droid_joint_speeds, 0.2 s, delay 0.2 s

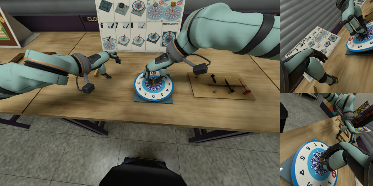R joints 112 59 -73 107 131 -66 -3, 509 -12 45, 0 -1 -100, -1 100 -1, 14, tips 12 27 104, 20 52 105, 5 54 105. L joints 71 83 -36 137 66 -66 76, 549 154 62, 36 -19 -91, -82 41 -41, 60, tips 13 -3 104, 18 -75 105, 4 -75 105. Torso joints 77. Base. Camera 273 10 326, 53 8 -84, 10 -99 -4

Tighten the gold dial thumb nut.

[0.54, -0.04, -0.51, 0.45, -1.21, -0.21, 2.77, 1.00, 0.000, 0.000, 0.000, 0.000, 0.000, 0.000, 0.000, 0.000, 0.000, 0.00, 0.00, 0.00, 0.00, 0.00, 0.00, 0.00, 0.26, 0.000, 0.000, 0.000, 0.000, 0.000, 0.000, 0.000, 0.000, 0.000, 0.000, 0.000, 0.000, 0.00]
